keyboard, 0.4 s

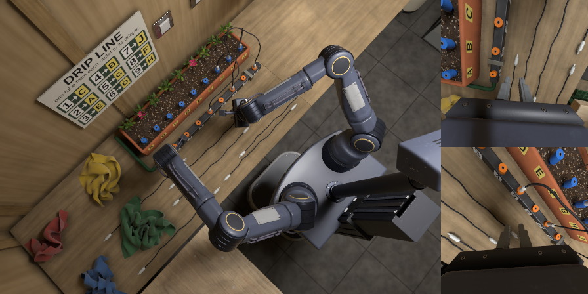R 57 1193 396, -25 93 26, -12 -30 95, 18. L -179 1177 188, -2 100 8, 79 6 -61, 19. Base. Camera 1307, 0 98 21, 100 0 0

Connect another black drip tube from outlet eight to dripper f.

R> d11 f10 w6 i1 q8 l11 L> a6 f17 s21 k7 e1 j5
